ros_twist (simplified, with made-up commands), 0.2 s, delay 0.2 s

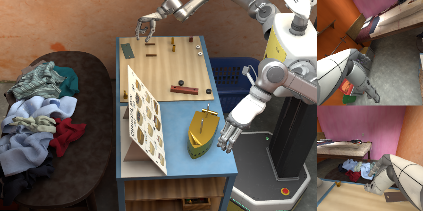R 703 -281 203, 25 56 -79, 97 -16 20, 14, tips 15 30 134, 17 72 136, 7 47 80, -11 43 71. L 460 602 467, 0 0 -100, -77 -64 0, 104, tips 9 10 133, 25 -112 135, 7 -113 135, -11 -113 131. Base. Camera 797 1433 1446, -8 -70 -71, -100 8 3

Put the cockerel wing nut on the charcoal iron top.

right_twist: {linear: {x: 0.177, y: 0.036, z: 0.000}, angular: {x: -0.39, y: 0.07, z: 0.25}}
right_gripper: {position: 0.014}
right_thumb: {thumb_x: 0.000, thumb_y: 0.000, thumb_z: 0.000}
right_index: {index_x: 0.000, index_y: 0.000, index_z: 0.000}
right_middle: {middle_x: 0.000, middle_y: 0.000, middle_z: 0.000}
right_ring: {ring_x: 0.000, ring_y: 0.000, ring_z: 0.000}
left_twist: {linear: {x: 0.001, y: 0.002, z: -0.001}, angular: {x: 0.00, y: 0.00, z: 0.00}}
left_gripper: {position: 0.104}
left_thumb: {thumb_x: 0.000, thumb_y: 0.000, thumb_z: 0.000}
left_index: {index_x: 0.000, index_y: 0.000, index_z: 0.000}
left_middle: {middle_x: 0.000, middle_y: 0.000, middle_z: 0.000}
left_ring: {ring_x: 0.000, ring_y: 0.000, ring_z: 0.000}
cmd_vel: {linear: {x: 0.000, y: 0.000}, angular: {z: 0.00}}
